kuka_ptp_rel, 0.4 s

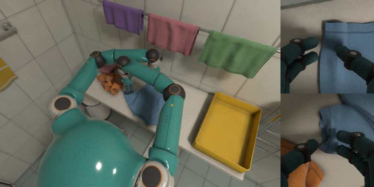R joints 126 14 -76 76 -87 87 32, 442 181 903, 9 5 -99, -52 -85 -9, 24, tips 0 -21 145, 12 20 147, -12 20 147. L joints 110 48 -68 85 -105 91 -38, 629 107 897, 28 7 -96, -13 -99 -11, 24, tips 0 21 145, 12 -20 147, -12 -20 147. Torso joints 384. Base. Camera -10 -258 1667, 48 37 -79, 58 -81 -2

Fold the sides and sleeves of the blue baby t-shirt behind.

R: PTP_REL {A1 -1.21, A2 -0.34, A3 -0.92, A4 0.30, A5 -1.04, A6 -1.12, A7 0.30}
R: GRIP(24.9)
L: PTP_REL {A1 -1.04, A2 -0.18, A3 -0.44, A4 0.22, A5 -0.81, A6 -0.99, A7 0.33}
L: GRIP(24.6)
